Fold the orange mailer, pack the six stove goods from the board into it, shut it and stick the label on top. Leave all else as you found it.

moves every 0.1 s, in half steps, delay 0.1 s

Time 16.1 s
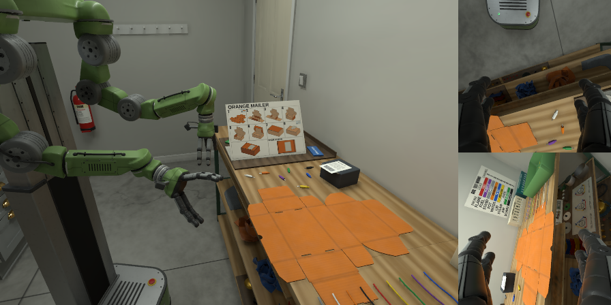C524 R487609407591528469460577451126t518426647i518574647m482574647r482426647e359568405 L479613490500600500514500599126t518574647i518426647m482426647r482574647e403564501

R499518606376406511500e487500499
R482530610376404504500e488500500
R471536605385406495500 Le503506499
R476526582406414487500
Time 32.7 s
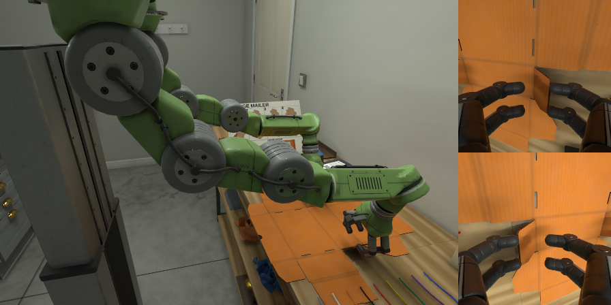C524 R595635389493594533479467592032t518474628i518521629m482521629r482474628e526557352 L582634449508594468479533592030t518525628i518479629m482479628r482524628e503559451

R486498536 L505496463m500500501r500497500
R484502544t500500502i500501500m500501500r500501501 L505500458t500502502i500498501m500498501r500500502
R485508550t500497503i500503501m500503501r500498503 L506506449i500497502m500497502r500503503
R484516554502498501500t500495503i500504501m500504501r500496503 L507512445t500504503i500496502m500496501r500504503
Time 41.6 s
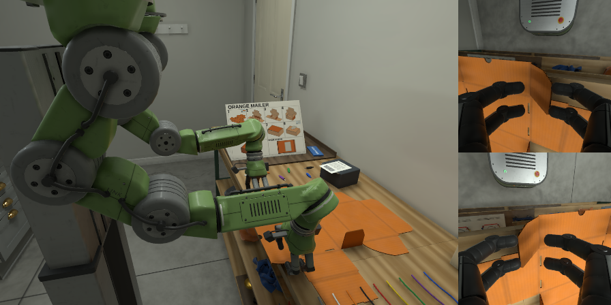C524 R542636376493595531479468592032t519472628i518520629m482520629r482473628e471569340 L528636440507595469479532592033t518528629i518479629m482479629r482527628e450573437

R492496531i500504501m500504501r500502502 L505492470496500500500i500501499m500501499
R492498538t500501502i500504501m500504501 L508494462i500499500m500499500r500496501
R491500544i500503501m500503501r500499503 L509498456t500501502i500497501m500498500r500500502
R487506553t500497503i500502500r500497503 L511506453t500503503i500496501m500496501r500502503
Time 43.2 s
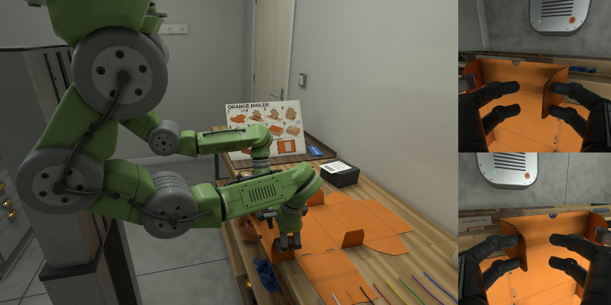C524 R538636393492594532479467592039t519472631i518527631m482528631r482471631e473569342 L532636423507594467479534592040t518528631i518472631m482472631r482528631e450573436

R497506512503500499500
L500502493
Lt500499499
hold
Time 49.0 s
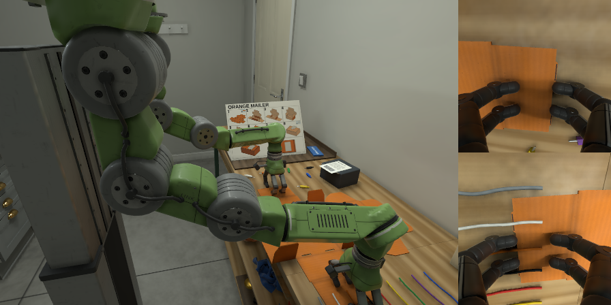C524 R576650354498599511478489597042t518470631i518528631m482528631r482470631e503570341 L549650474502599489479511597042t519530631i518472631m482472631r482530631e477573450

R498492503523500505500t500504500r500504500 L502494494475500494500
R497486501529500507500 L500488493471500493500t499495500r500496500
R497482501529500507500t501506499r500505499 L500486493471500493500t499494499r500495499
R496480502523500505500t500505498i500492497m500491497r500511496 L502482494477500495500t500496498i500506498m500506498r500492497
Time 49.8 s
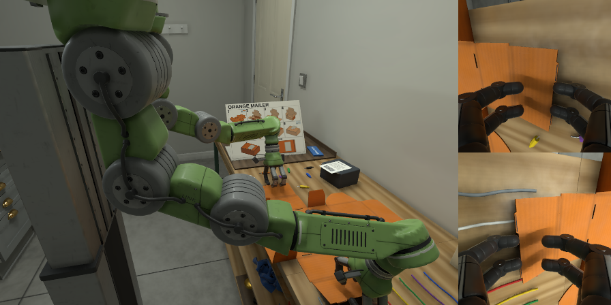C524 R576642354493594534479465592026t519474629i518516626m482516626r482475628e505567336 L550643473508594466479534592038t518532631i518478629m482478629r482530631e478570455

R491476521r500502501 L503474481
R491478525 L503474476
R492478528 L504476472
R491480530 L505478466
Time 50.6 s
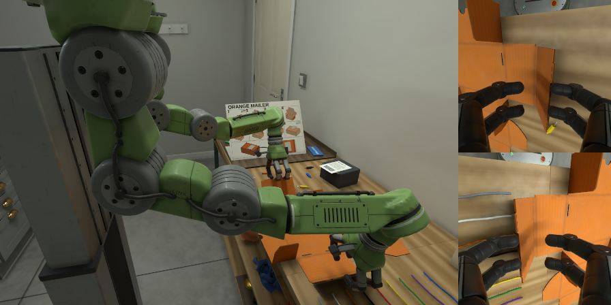C524 R574632363494594534479466592030t518476628i518522629m482521629r482476628e502564340 L551632464508594467480534592031t518525628i518478629m482478629r482524628e477567451

R491500532t500501502i500500499m500500499r500502501 L505500466i500499501m500499501r500499502
R492502523t500497502i500502500m500502500r500498502 L502502478i500497501m500497501r500502502
R495506508t500496503i500504501m500504501r500496503 L500506493t500503503i500496502r500503503
R499514487t500495503 L494514513m500497501r500504503
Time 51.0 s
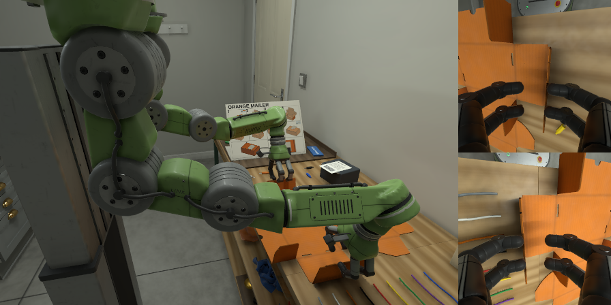C524 R573631367493594534479465591028t518478627i518522629m482522629r482478627e501564341 L552631460508594466480535592031t518523628i518477629m482477629r482522628e477567450

R503520469i500503501m500503501r500496503 L489522528
R506526461499500502500 L488530537i500498500r500504502
R507528459497500501500i500502501m500502501 L487532539502500501500t500503502m500498500
R508524462496500500500t500498502r500498502 L485526538505500503500
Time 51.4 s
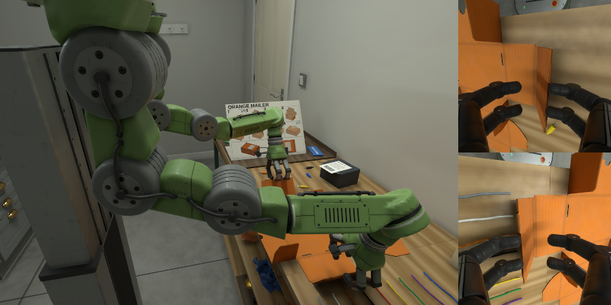C524 R575634359493594533479466592035t518474629i518525630m482525630r482475629e503565339 L551635468508594467480534592036t518526629i518474630m482475630r482525628e478568453

R507516464494500498500 L485516535508500503500r500502502
R505504474t500499501i500502501m500502501r500498501 L489504524
Rt500499500 Lt500501501i500499501m500499501r500502501
R495498497498500499500m500502500
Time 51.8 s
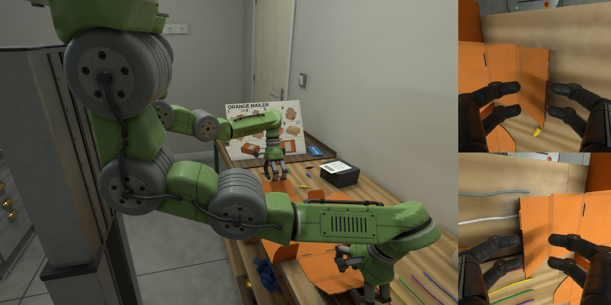C524 R577637354493595531479469593038t519473631i518527631m482527631r482473631e504565337 L549637473506595470479531593038t518527630i518474630m482473630r482527630e477568454

Ri500501500 Lr500501500
Li500499500
hold
hold
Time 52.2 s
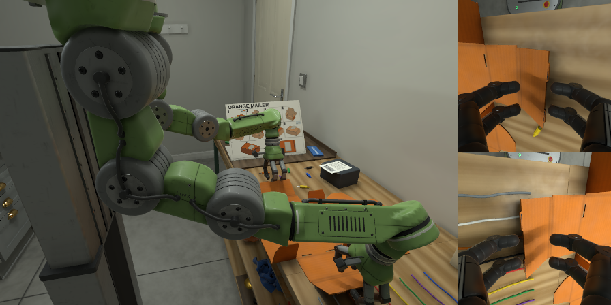C524 R576637354494595530479470593039t519472630i518528631m482528630r482473631e504565337 L549637473506595470479531593040t518528631i518472631m482473631r482528630e477568454

R498500499 L497454493
R497502498497500501500 L497416479504500500500
R497506498496500500500 L512424441511500502500
R497508498497500498500 L525462402518500505500e501496453
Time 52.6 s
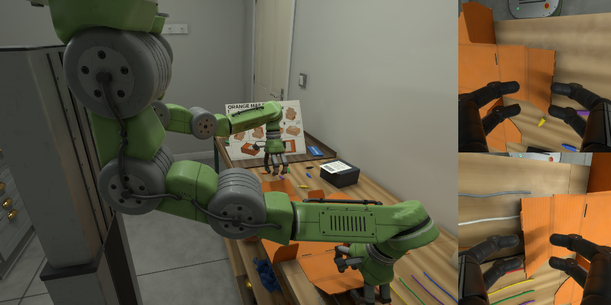C524 R576638354493596528479471593039t519472630i518528631m482528630r482473631e504565338 L550625468506596474479527594040t518528631i518472631m482473631r482528630e476565451

R499508497497500498500 L528486378522500507500e506504447
R499508497 L528496371525500506500e508502446
R500506500496500500500 L527504370523500505500e516498449
R497506501e502500504 L525512376523500505500e524500451
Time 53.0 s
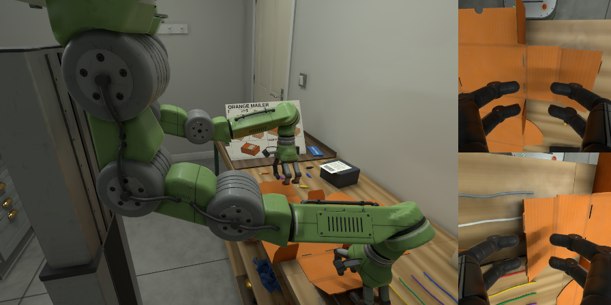C524 R576640354494596526479473594039t518472630i518528631m482528630r482473631e504567338 L555624443502600491478509597040t518528631i518472631m482473631r482528630e477565439

R497506501497500498500e499504502 L519542403517500504500e518498471
R496508500497500498500 L513572435511500502500
R497508501496500500500 L507592471
R497506501496500500500 L504594493
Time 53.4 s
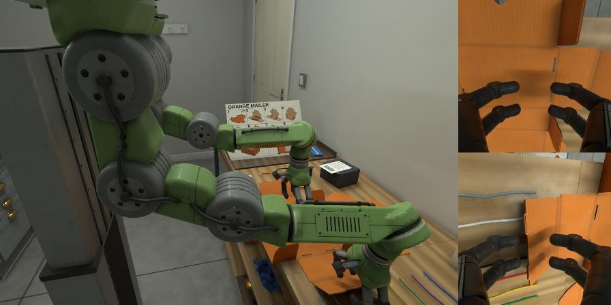C524 R576641353495597523478476595039t519472630i518528631m482528630r482473631e503567339 L559637428499600501478499597040t518528631i518472631m482473631r482528630e482567433

R499506502 L500578504
R497506501497500498500 L498554506
R497506501 L497540505
R496506500496500500500 L497532505
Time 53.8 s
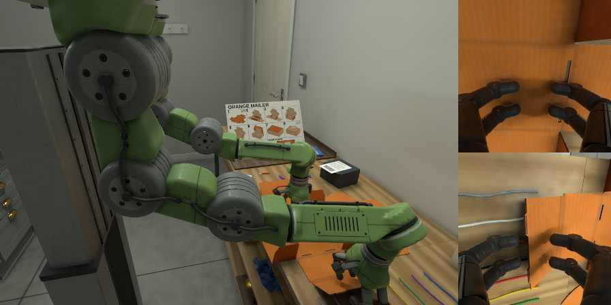C524 R576643353495598521478478595039t518472630i518528631m482528630r482473631e503568339 L560650428500600500478500598039t518528630i518472630m482473630r482528630e484570433

L495522504
L495522504m500499501
Lr500500501
Li500499502r500500502
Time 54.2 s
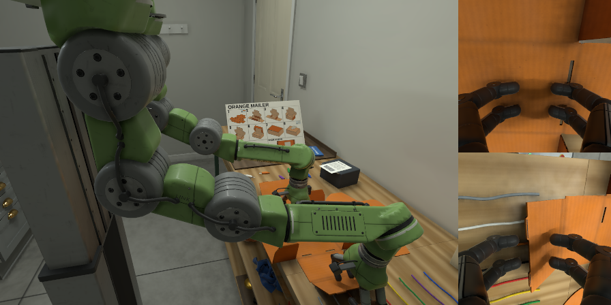C524 R576643353495598520478480595039t519472630i518528631m482528630r482473631e503568339 L560650428501600500478500598039t518528629i518472629m482473629r482528629e484570433

Lt500500502
Li500499503m500498502r500501502
R503500502
R505500503 Lt501500503m500498503r500501503
hold
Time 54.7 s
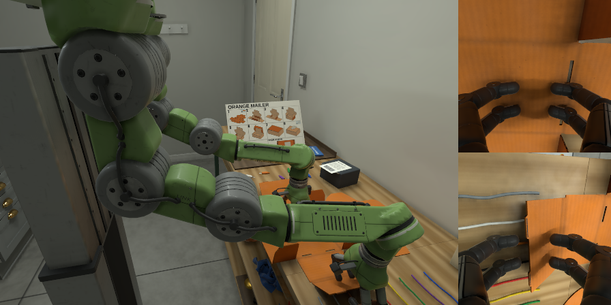C524 R576643353495598520478480595039t519472630i518528631m482528630r482473631e504568339 L560650428501600500478500598039t518528630i518472629m482473630r482527630e484571433

Li500499504
hold
hold
R499506513506500502500 Lt500501502m500497502r500502502
R495512526511500502500
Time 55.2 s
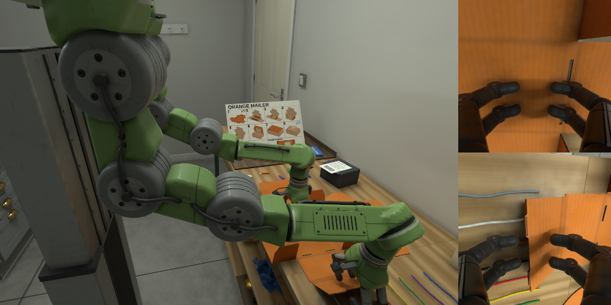C524 R576644354495598521478478595039t519472630i518528631m482528630r482473631e504568339 L560650428501600500478500598039t519527630i518473630m482473630r482527630e484570433

R492514531515500503500 Lr500503502
R493512529514500504500 Li500498503
R497502524511500502500e504498500 Lt499502502e497516501
R498488518506500502500e499496502 Lm500496502
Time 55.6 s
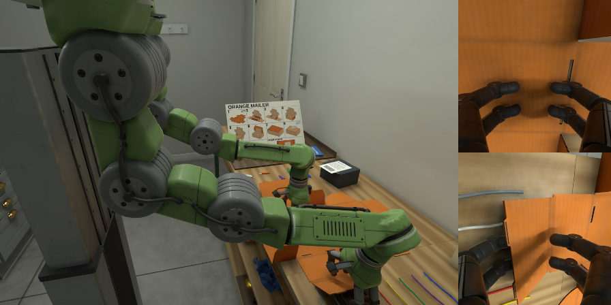C524 R575646360493595530479469593039t519472630i518528631m482528630r482473631e504568339 L560650428501600500478500598039t519527630i518473630m482473630r482527630e484571433

R500468514504500500500
R501450517504500500500
R498440522 Li500497504r500503503
R494438532 Lt500502503
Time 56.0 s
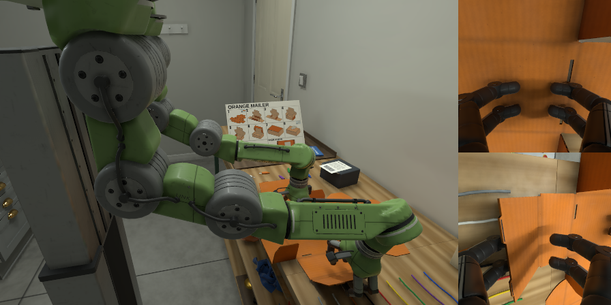C524 R574636363494594533479467592039t519472630i518528631m482528630r482472631e503566340 L560650428501600500478500598038t518528630i518473630m482473630r482527630e484572433

R490440541 Li500496504
R488444549497500501500 Lm500495503
R484448551 Lm500495502r500504502
R484450554494500501500
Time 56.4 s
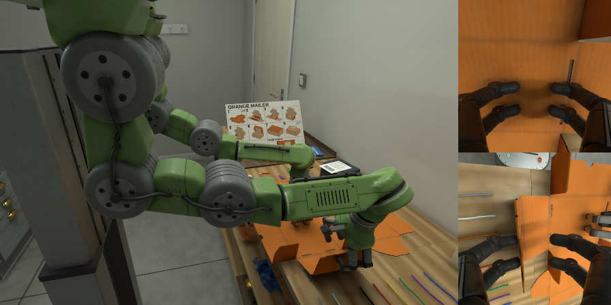C524 R572625372494595531479468592040t519472630i518528631m482528630r482472631e499562343 L560650428501600500478500598038t518527631i518473631m482473631r482527631e484572433

R486460562493500500500r500501499 Lt500502502i500495503
R487470572489498498500
R485480578487500499500
R484484580487500499500
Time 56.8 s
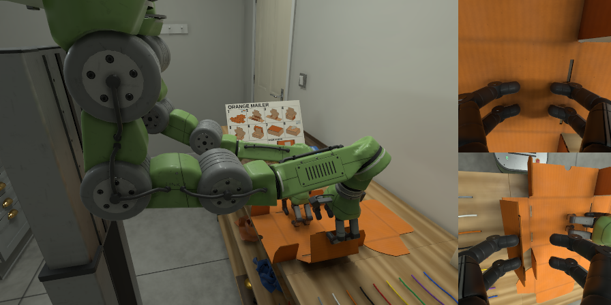C524 R568618386495597524479476595040t519472630i518528631m482528630r482472630e498559349 L560650428501600500478500598038t518527631i518473630m482472631r482527631e484572433

R484496573
R484506566502500501500t500501500 Lt500503502i500494503
R486510560506500502500
R489510555509500501500r500500501
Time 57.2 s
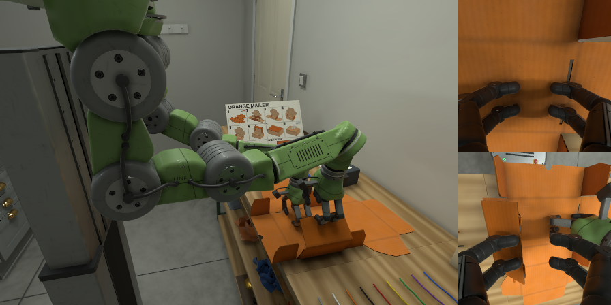C524 R565618400495597522479477595039t519472630i518528631m482528630r482472630e499558354 L560650428501600500478500598039t518527630i518473630m482472630r482527630e484572433

R495506534 Lr500505502
R500502507 Li500494504r500505503
R514492459
R525486416
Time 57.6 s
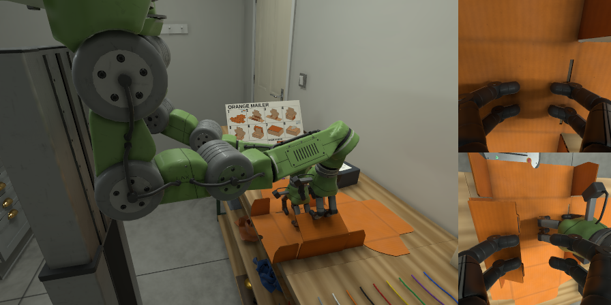C524 R565617401495597525479475594039t519473630i518528631m482528630r482473631e498558354 L560650428501600500478500598039t518527630i518473630m482472630r482527630e484572433

R529496395 Li500493504
R525512395 Lr500506503
R524526396t500499500 Lt500504503
R523522408497500501500 Lm500496502
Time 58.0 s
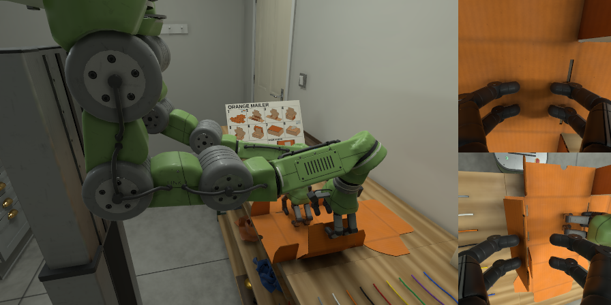C524 R570619379495597526479474594039t519473630i518528631m482528630r482472631e499559346 L560650428501600500478500598039t518527630i518473630m482472630r482527630e484572433

R517474451489500498500
R509428494482500495500
R501436513485500497500
R499474509493500500500
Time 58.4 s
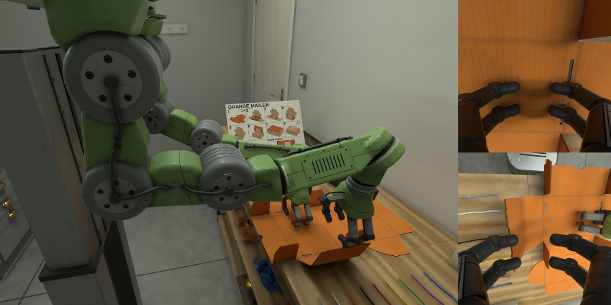C524 R572610373497598518478482596040t519472630i518528631m482528630r482472631e499555346 L560650428501600500478500598039t518528631i518473630m482472630r482528630e484572433

Li500492505
R503502502 Lr500506503
R500504507 L493516503m500497503
R492516535494500498500 L493476507
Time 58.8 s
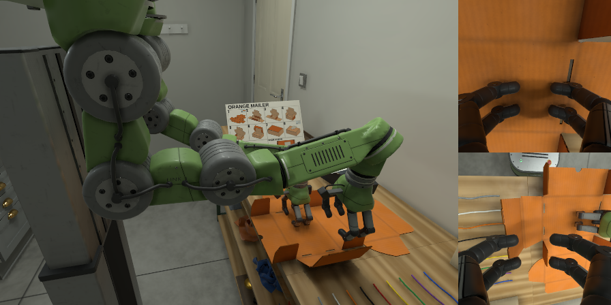C524 R572610374496598517478483596040t519472630i518528631m482528630r482472631e500554347 L560650428501600500478500598039t518528631i518473631m482471631r482528631e484572433

R483530567488500497500 L492428512t501504502i500491504
R474542581483500496500 L495390511t500499499i500499499m500501499r500499499
R472548577484500495500 L490384512t500497498i500505497m500503498r500496498
R476554568486500496500 L481406540496500500500i500506497r500495498
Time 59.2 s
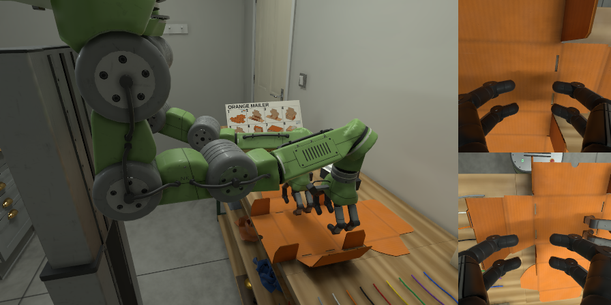C524 R569618388498600506478493597040t519472630i518528631m482528630r482472631e499557353 L559632430501600500478500597046t519530632i518467633m482470632r482531632e480567434

R481562559491500496500 L476436575491500499500t500498499i500505498
R487570546492500497500 L472470603487500499500m500501499r500498499
R493578533 L472492618484500499500i500501499
R498582518 L469506625484500499500
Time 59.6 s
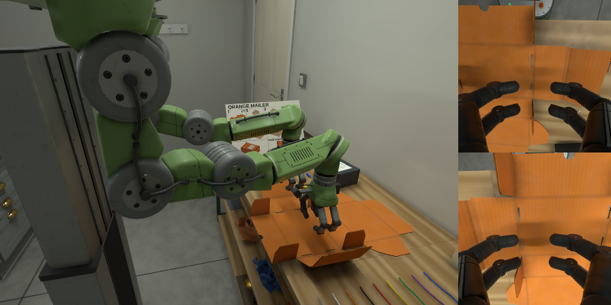C524 R566632398499600500478500598040t519472630i518528631m482528630r482472631e500561360 L554624449502600491478509597040t519528631i518472631m482472631r482528631e476565441

R501580506499500497500 L469512625485500497500
R501566498 L473522613488500497500
R498552496 L477532595489500498500
R498538496 L488550556494500498500
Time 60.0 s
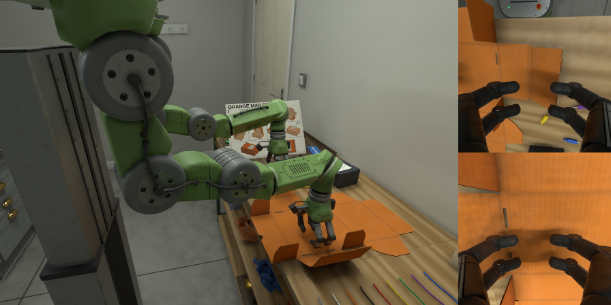C524 R566647399499600499478501598040t519472630i518528631m482528630r482472631e502566361 L550628472504598480478520596040t519528631i518472631m482472631r482528631e477566451

R499528497 L496564521
R499522497 L500570500
R498522496 L502564497
R496522495 L502542494
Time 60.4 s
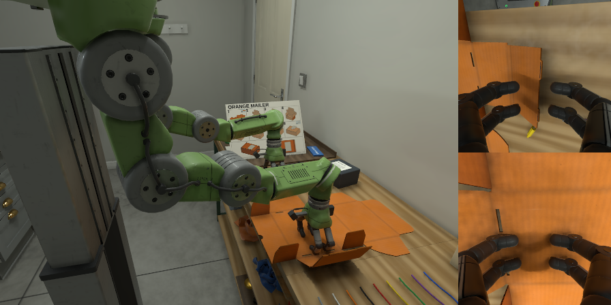C524 R567650400501600499478501598040t518472630i518527629m482528629r482473630e503567361 L549642476504598479478521595040t519528631i518472631m482472631r482528631e478570453

Rt500501501
Ri500501502m500501502r500499501
L503502499
R496522495501500503500i500501503r500499502
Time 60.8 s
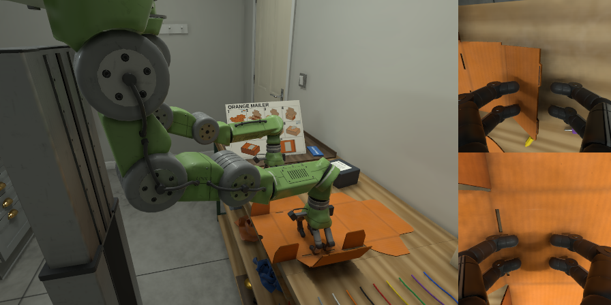C524 R567650400501600499478501598040t519472630i518528629m482528629r482473629e503567362 L549644475504598480478521595040t519528631i518472631m482472631r482528631e479571453

Rt500501502
Rm500501503
Ri500501503
Ri500501503
Rr500499502 L504500498
Ri500502503 L506500499
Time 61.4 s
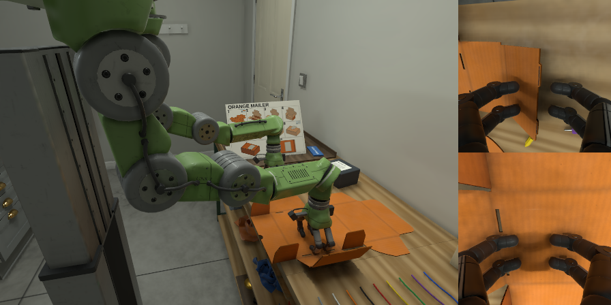C524 R567650400501600500478500597039t519472630i518527630m482527630r482473630e503567362 L549644475505598480478521595040t519528631i518472631m482472631r482528631e479571453

Rt500502502r500498503 L506502499
Ri500502504m500502503
hold
hold
L504504486494500498500
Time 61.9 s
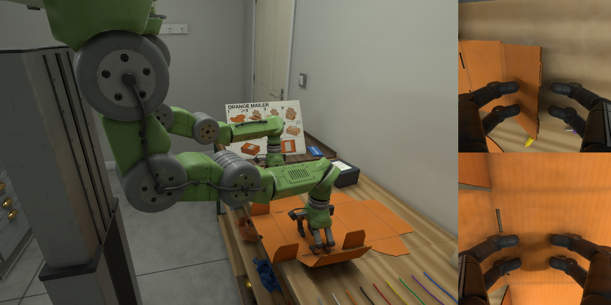C524 R567650400501600500478500597039t519473631i518527630m482527631r482473631e503567362 L550644475505598480478521595040t519528631i518472631m482472631r482528631e479571453

L506510473489500498500
Ri500503503 L506514468487500499500
L509510470486500496500
Rt499500501m500503502r500497502 L508500477488500497500
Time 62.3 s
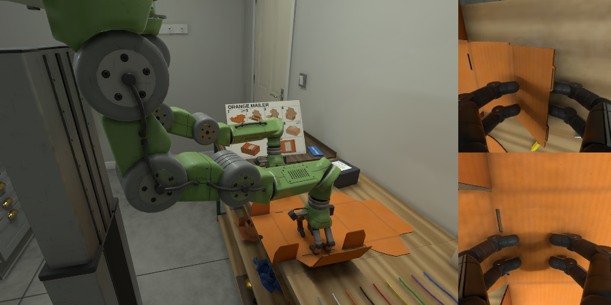C524 R567650400501600500478500597038t519473631i518527631m482527631r482473631e503567362 L550646470506596473479528594040t519528631i518472631m482472631r482528631e479571453

L504488483
L503468485496500500500
R496524495 L505450484496500500500
Ri500504503 L507440478
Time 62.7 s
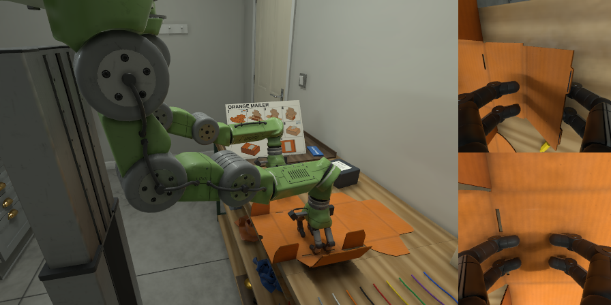C524 R567650400501600500478500597038t518473631i518527630m482527631r482472630e503567362 L551641466507594468479533592040t519528631i518472631m482472631r482528631e478570452

Re502504501 L509436470e496486488
Rm500504502 L513438458
L515442450502500501500
Rt501499501i500505503 L514450445503500502500t500500499
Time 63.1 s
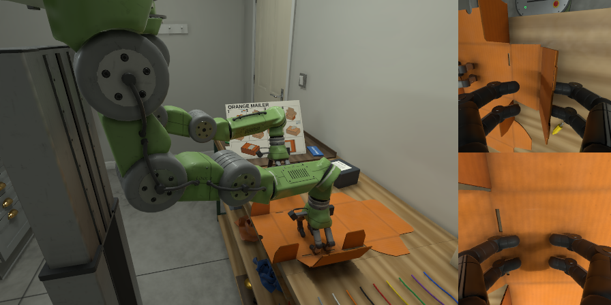C524 R567650400501600500478500597038t518473631i518527630m482527631r482472630e503567362 L552628459508594468479533592040t519528631i518472631m482472631r482528631e477566449

L514454440503502502500
Rt501498501 L516464434506502502500
Rt500498502r500497503 L517472430509500504500
Rt500498502m500505503 L519480426511500505500t500499500
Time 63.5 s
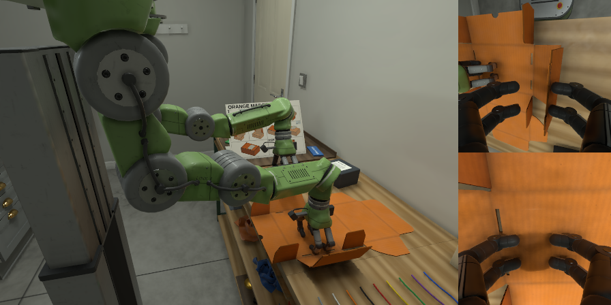C524 R567650400501600500478500597038t519473630i518527630m482527630r482472630e503567362 L555619447507596472479529594041t519529630i518472631m482472631r482528631e476563443

Rr500496503 L519484426512500503500
Ri500506504 L518494431506500502500
Rt500497502 L517504437t500498500
L516512441493500500500
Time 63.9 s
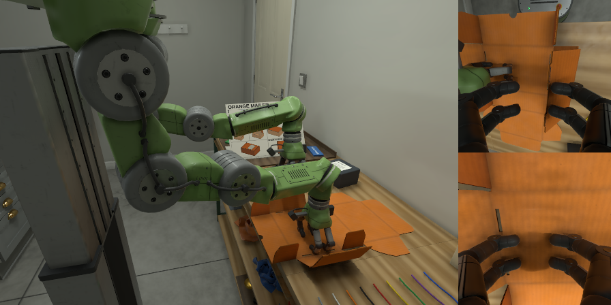C524 R567650400501600500478500597038t519473630i518527630m482527630r482472630e503567362 L558617432505598479478522595040t519528631i518472631m482472631r482528631e479562438

L512514444491500499500
L508510465
L503502492
Rt500496502i500507504m500506503 L494494543t500501500
